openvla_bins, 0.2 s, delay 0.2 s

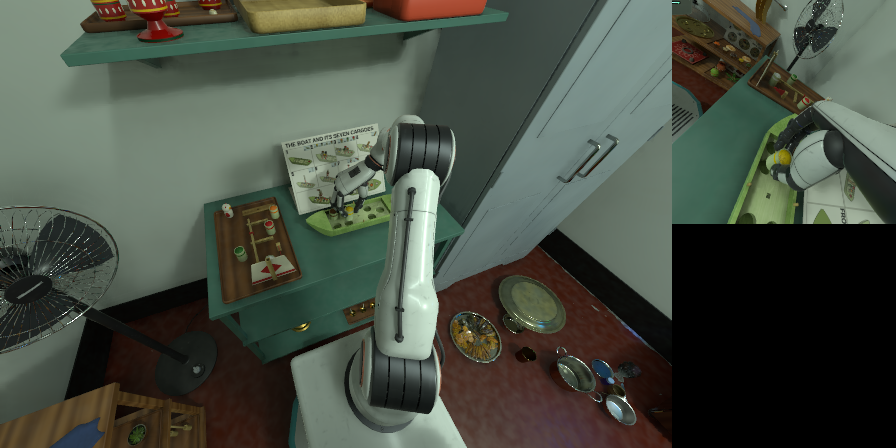R 53 -53 951, -1 65 76, -97 19 -17, 25, tips 21 42 177, 33 86 178, 9 90 178, -14 61 79, -32 60 72. Base. Camera 788, 0 -65 -76

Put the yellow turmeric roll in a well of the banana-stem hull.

128 132 132 128 128 128 19 128 128 128 128 128 128 128 128 128 128 128 128 128 128 128 128 128 128
